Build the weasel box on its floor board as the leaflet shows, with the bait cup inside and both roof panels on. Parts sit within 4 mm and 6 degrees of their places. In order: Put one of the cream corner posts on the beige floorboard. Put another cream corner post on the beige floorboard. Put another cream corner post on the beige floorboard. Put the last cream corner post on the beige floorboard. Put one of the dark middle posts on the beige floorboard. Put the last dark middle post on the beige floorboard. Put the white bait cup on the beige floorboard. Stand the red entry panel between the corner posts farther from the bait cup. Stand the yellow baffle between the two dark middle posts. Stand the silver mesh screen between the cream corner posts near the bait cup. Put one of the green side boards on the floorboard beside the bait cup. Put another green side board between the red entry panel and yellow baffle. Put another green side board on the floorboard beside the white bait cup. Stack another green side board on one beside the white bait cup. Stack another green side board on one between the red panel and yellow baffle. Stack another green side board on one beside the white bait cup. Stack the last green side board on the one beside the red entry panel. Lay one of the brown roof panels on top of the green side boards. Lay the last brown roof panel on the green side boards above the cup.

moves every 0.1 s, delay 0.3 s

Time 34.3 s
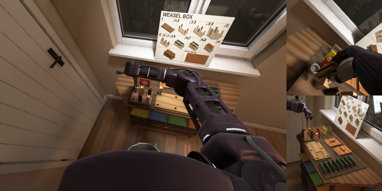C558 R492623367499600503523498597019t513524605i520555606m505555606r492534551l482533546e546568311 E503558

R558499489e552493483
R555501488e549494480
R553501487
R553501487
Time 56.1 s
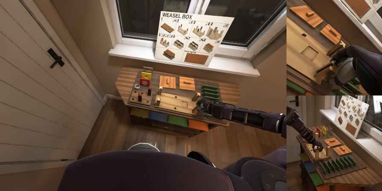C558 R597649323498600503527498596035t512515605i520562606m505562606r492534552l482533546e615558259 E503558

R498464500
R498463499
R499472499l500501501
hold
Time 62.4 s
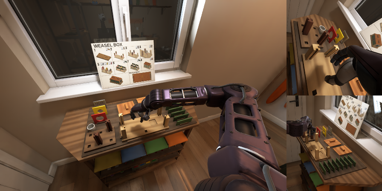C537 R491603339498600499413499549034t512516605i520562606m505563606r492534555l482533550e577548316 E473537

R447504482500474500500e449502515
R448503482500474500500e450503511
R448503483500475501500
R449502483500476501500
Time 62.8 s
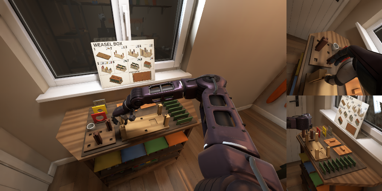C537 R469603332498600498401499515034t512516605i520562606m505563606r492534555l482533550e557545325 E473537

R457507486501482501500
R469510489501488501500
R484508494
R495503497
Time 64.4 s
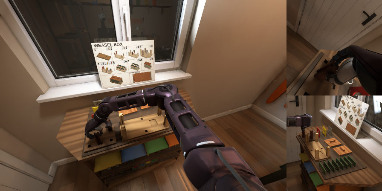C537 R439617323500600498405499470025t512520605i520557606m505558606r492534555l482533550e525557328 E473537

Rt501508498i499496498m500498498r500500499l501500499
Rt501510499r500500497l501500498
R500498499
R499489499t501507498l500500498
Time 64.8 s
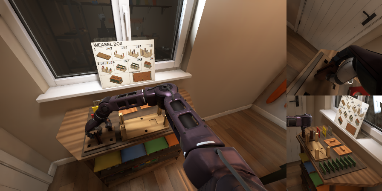C537 R439616323499600499405499470022t512519605i520553606m505554606r492534555l482533550e525556328 E473537

R499477498t501507498i499495499r500500498l500500498
R501464499500502500500
R506454501500504500500e511473501
R517450504500510500500r499501498l500501499e523466500
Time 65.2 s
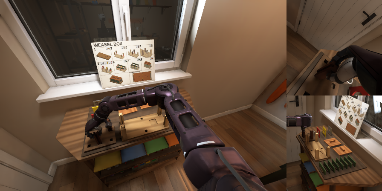C537 R439614323499600499405499470020t512522605i520554606m505555605r492534553l482533548e525555328 E473537

R528453506500516500500e534464498
R540463510500524500500
R547472513500530500500
R550482515500534500500
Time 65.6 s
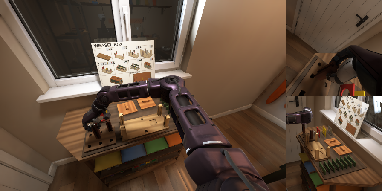C537 R442599324499600499403499476020t512521604i520554606m505555605r492534551l482533546e530546328 E473537

R550489513500537500500
R546496512500538499500
R544501512500538499500
R545505512500539499500e531501489
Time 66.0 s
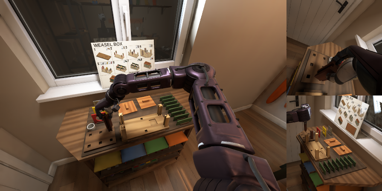C537 R460586330498600500401498515020t512521604i520554606m505555605r491535550l482534545e550534325 E473537

R547507512500538500500e529503488
R550512513500537499500
R551519514500533499500
R546531512500527499500
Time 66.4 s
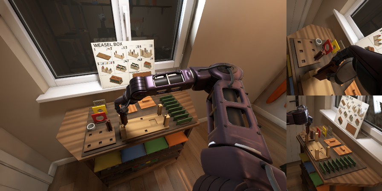C537 R479586335498600500422498563020t512521604i520554606m505555605r491535550l482534545e565534320 E473537

R538541510500521499500
R525544506500513499500
R512538502500507499500
R504526500e498507502
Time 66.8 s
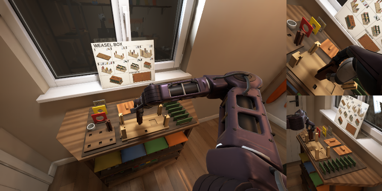C537 R499593340497600501458498591020t512521604i520554606m505555605r491535550l482534545e576539316 E473537

R500514500e497502502
hold
hold
hold
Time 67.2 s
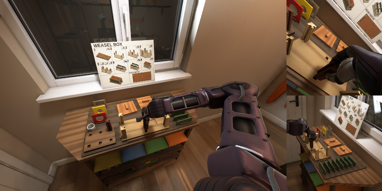C537 R506608342498600501470499595020t512521604i520554606m505555605r491535550l482534545e578546315 E473537

R501502499500502501500
R502505499500504502500
R502506499499504502500
R500505499
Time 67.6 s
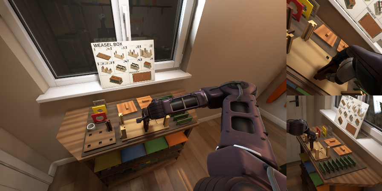C537 R506609342498600501470498595020t512521604i520554606m505555605r491535550l482534545e578546315 E473537

R499505499
R499504499
R500502499t500507499i500496499
hold
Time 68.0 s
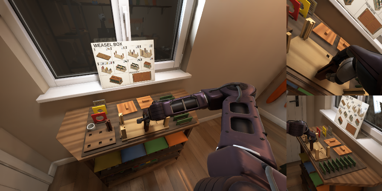C537 R507612342496600500474499597020t512521604i520554606m505555605r491535550l482534545e578547315 E473537

hold
R499500499
hold
R499501500
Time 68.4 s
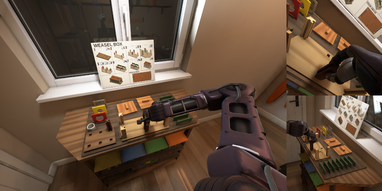C537 R507613342496600500474499597020t512521605i520554606m505555605r491535550l482534545e578548315 E473537

R499504500500502500500
R499506500
R499506500
R499503500t500503500i500498500m500499500
Rt500499500i500499500m500499500
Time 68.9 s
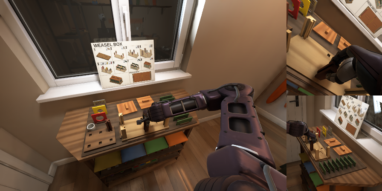C537 R507614342496600500475499597020t512521605i520554606m505555605r491535550l482534545e578548316 E473537

Rt500498500i500502500m500502500
Rt500496500i500505500m500504500
Rt500494500i500510500m500508500r500500501l500500501
Rt501497500i500507500m500505500r500500503
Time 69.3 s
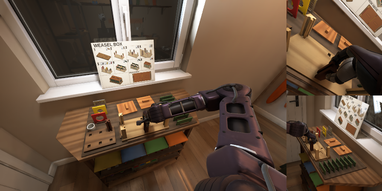C537 R507615342496600500476499597022t512520605i521554606m505555605r491535550l482534545e577549316 E473537

Rm500503500l500500501
Rr500500503l500500501
R499497499l500500501
R499484499r500500502l500500501
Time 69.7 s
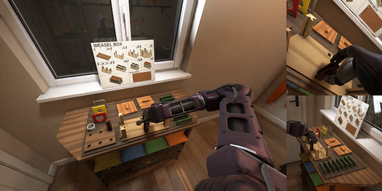C537 R507615342496600500476499597034t512515605i521563606m505562605r491534552l482534546e577549316 E473537

R496471500l500500501
R482472500l500500501
R465482500500499499500r500499501e466485518
R451492501l501500501e452488524
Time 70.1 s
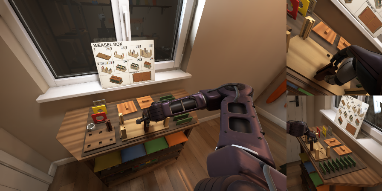C537 R507611342496600500476499597034t512516605i521563606m505563605r491534554l481534547e578548316 E473537

R445496502500498499500e446489522
R445499500e442486517
R447498499501498500500e444487512
R447499500501498500500l500499501e445491508
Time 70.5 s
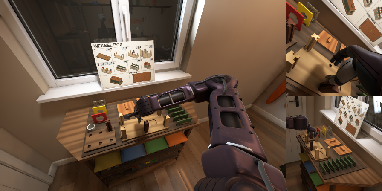C537 R492606343497600500475499597034t512516605i521563606m505563605r491534555l482534549e567543321 E473537

R447500501501498499500
R446501501
R448502500501498500500
R458506500
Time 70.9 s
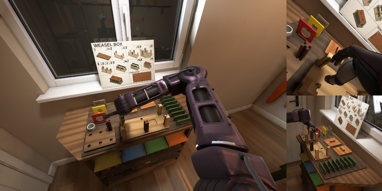C537 R471605344498600500472499596034t512516605i521563606m505563605r491533556l482533549e544538327 E473537

R471509501
R485507501
hold
hold
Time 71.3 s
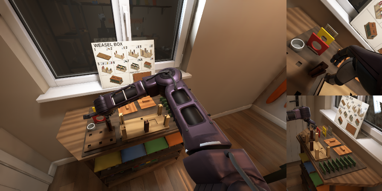C537 R452606344499600501470499595034t512516605i521563606m505563605r491533556l482533550e525540327 E473537

R500499498
hold
R499505498
R500515498
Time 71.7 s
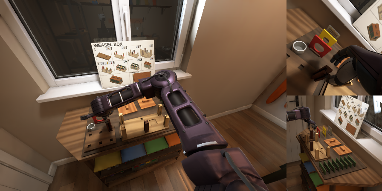C537 R450608344499600501470499595034t512516605i521563606m505563605r491533556l482533550e521542326 E473537

R500521498501499500500e495509500
R500519499e496508500
R500512499
hold
hold
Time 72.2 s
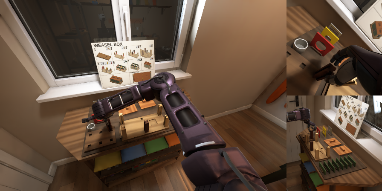C537 R450613344499600501470498595034t512516605i521563606m505563605r491533556l482533550e520545327 E473537

hold
Rt500506500i499492500m500495500
hold
Rt500506500i500492499m500495500
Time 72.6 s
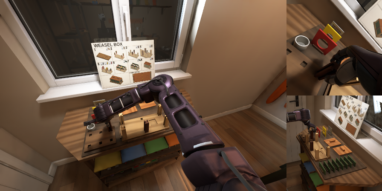C537 R450616344498600502469498595034t512516605i521563606m505563605r491533556l482533550e519546327 E473537

Rt500506500i500492499m500495500
Rt500505500i500493500m500495500
Rt500500499i500499500m500495500
R499494498t501505499i499497499m500499500
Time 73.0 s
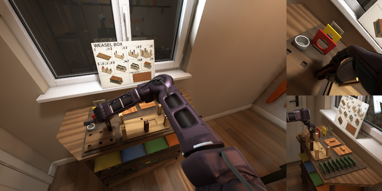C537 R450616344498600502469498595022t513521605i520555606m505557605r491533556l482533550e519546327 E473537

R499484498t501511497i499495498m500498498r500501498l501500499
R500472498m500499499r500500497l501500498
R502463499t501509498m500498499e507475498
R506455501r500500498l500500498e509463495
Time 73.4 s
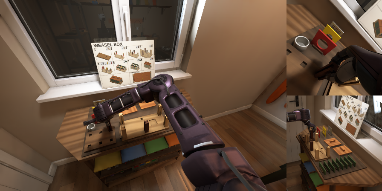C537 R450616344498600502469498595020t512521605i520553606m506554606r491533556l482533550e519546327 E473537

R512452504e516462494
R522454509m499497499r500500498l500500498e527469495
R533461513e538479497
R542472517e545486497
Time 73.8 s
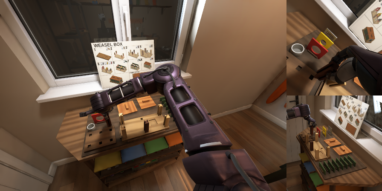C537 R452599345498600502469497595018t512523605i520553606m506555605r492534552l482533547e522536326 E473537

R547484519
R550496520
R551506520r500501499l500501499
R550514520
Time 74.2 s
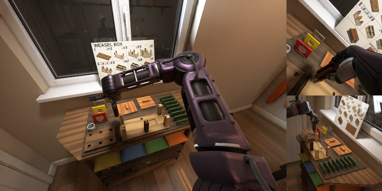C537 R465586351498600502469498595018t512523605i520553606m505555605r492533551l482533546e536526324 E473537

R546521518
R541528517500501499500
R534537514
R524541510
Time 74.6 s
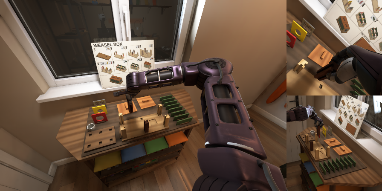C537 R485589359498600502469498595018t512523605i520553606m505555605r492534550l482534545e556530322 E473537

R513538505
R505528502500500500500
R501516500
R500506499
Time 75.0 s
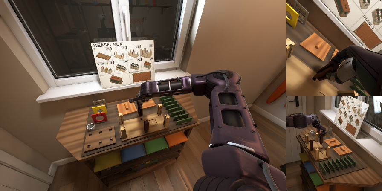C537 R498603365499600502470498595018t512523605i520553606m505555605r492534550l482534545e566539321 E473537

hold
hold
hold
R500502501500504501500
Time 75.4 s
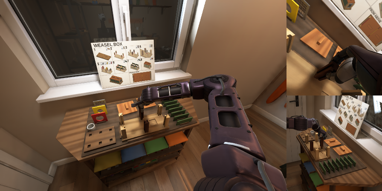C537 R499610365499600501470498595018t512523605i520553606m505555605r492534550l482534545e566543321 E473537

R501504503500507502500
R501504502500506502500
R500503500
R500503499
R499504500e497498501
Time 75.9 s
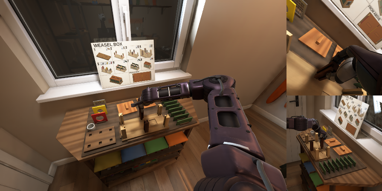C537 R499611366498600501474498597018t512523605i520553606m505555605r492534550l482534545e566544322 E473537

Re497498501
hold
hold
hold
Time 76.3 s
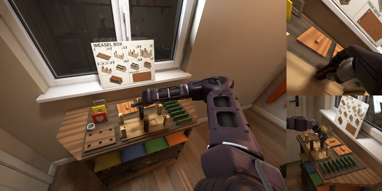C537 R499612366497600501477498597018t512523605i520553606m505555605r492534550l482534545e565545322 E473537

R500502498501500500500
R501505497502500500500
R501506497
R500504498t500506499i499495499r500501500
Rt500502500i500498500m500499500r500501500
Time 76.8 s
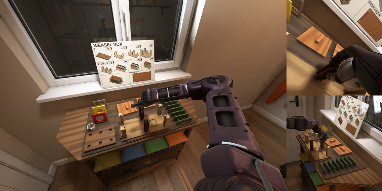C537 R499613366497600502477498597018t512523605i520553606m505555605r492534550l482534545e565544322 E473537

Rt500499500i500501500m500501500r500499500
Rt500497500i500504500m500504500r500499500
Rt500495500i500506500m500506500
Rt501493499i500510499m500507500r500500502l500499502
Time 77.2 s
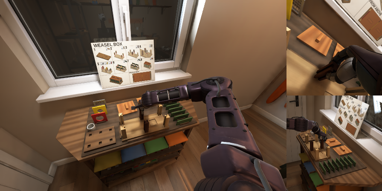C537 R500615366497600503477496597019t512522605i520553606m505555605r492535550l482534545e565546322 E473537

Rt501496499i500507499l500499503
Rt501499500m500502500
Ri499500500r500500502l501500503
R499491499l501500501
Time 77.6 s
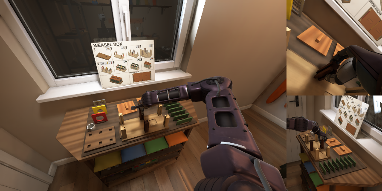C537 R500615366497600503477496597028t512518605i521558606m505560606r492534550l482534545e565546322 E473537

R499478499r500500502l500500501
R490472496500497500500t500506500i500495500m500494500r500500502l500500501
R473478491500490500500r500500502
R455487487500482500500t500506500i500495500m500494500l500500501e476489508
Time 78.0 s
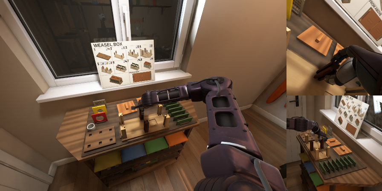C537 R499614366497600503477496597035t513516605i520563605m505563606r492534553l482533549e565545322 E473537

R444494485500476499500t500501500i500499500m500499500
R441498484500473499500t500506499i500497500m500497499r500500499l500500499
R442499484500473500500t500500499i500499500m500499500r499500500l501500500
R443500484500472500500t500504499i500497499m500497499r500500499e460498507
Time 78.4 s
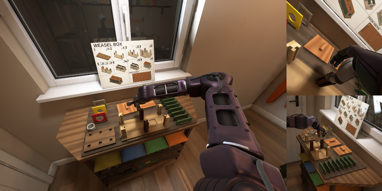C537 R490605364496600503465496594023t513521605i520558605m505557606r492534555l482533550e561541323 E473537

R443500485500472500500t500498500i500499500m501500500r500500501l500500501e458498505
R442500485500472500500t500503500i500498500m500498500r500500499l500500499e455500503
R441500485500473500500t500504499i500498499m500498499r500500498l500500498
R441503484500475500500t500505499i500498499m500498499
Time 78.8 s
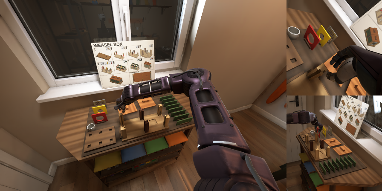C537 R466605358497600501433497574018t513524604i520556605m505555605r491534555l482533550e546540327 E473537

R443508484500478500500t500498501i500501501m500501501r500500501l500500501
R448518485501481500500i500502501m500502501
R454530487501485500500
R466538490501490500500r500500501
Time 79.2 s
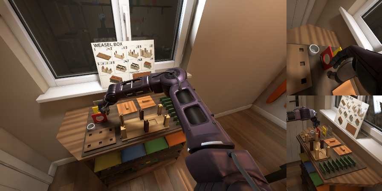C537 R443605352498600499410498544012t513528603i520553604m505553604r492534553l482533548e527541327 E473537

R479540494500495500500e473532490
R491531498500498501500e486521493
R498516499e495510497
hold
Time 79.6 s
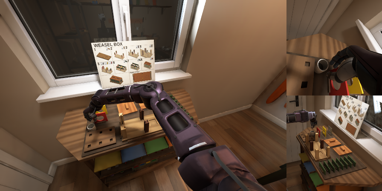C537 R424616347499600499403499523017t513525605i520555605m505555605r492534555l482533550e509554324 E473537

hold
R500500499
hold
hold
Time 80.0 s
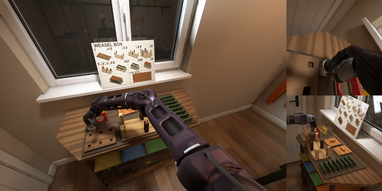C537 R422624346498600499402498521018t513524605i520555605m505555605r492534555l482533550e506560322 E473537

R501508498
R502517497501500499500
R502519497
R500514498t500506500i500495500m500495500
R500508499500500500500
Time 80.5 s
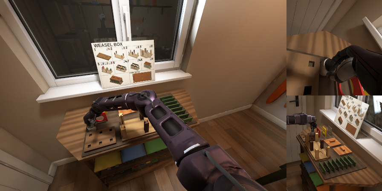C537 R422626346498600499402498522018t513524605i520555605m505555605r492534555l482533550e506560322 E473537

Rt500506500i500495500m500495500
Rt500505500i500495500m500495500
Rt500505500i500495500m500495500
Rt500505500i500495500m500495500
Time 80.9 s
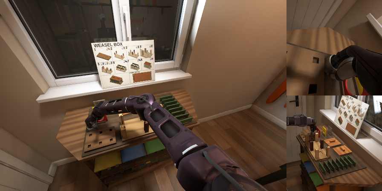C537 R423631346499600500402499522009t513529605i520551605m505550605r492534555l482533550e505564321 E473537

Rt500503499i500499499m500499499
Rt500508497i499497498m500497498r500500499
R500499499t501512495i499495498m500495497r500500497l501500498
R500495498t501513495i499494498m499494497
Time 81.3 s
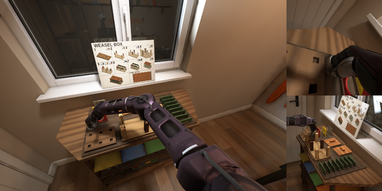C537 R423631346498600500402499522002t513532606i520547606m505546606r492534555l482533550e505564321 E473537

R500488498l501500498
R502476498m499493497r500500498l500500498
R505465498500501500500r500500498
R514455498500503500500e521463510
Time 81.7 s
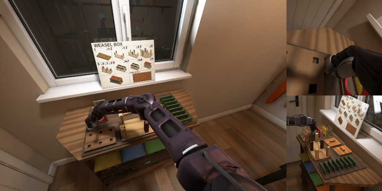C537 R423630346498600500402499521000t513534604i520547605m505547605r492534553l483533548e505564321 E473537

R524453498500506500500i499494498r500500498l501501498e528457510
R535456501500509500500
R542463504500511500500
R548473504499513500500r500501498l500500498
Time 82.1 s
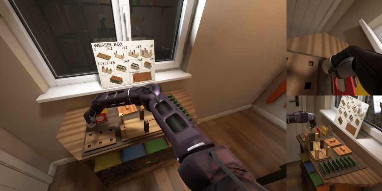C537 R426616345498600500403498524000t513534604i520547605m505547605r492534551l482533546e510554324 E473537

R551481503499515500500
R553486503499518499500
R554489504500520499500e546486496
R556491505500521499500r499501499l500501500e547489493
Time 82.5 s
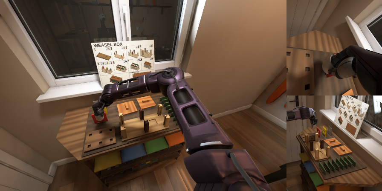C537 R444603347498600500408498539000t513534604i520546605m505547606r492534549l482534544e526540327 E473537

R557492505500521500500e548495491
R558495504499522500500e547500489
R557497503500522499500e546502487
R557500504500521499500e544505485
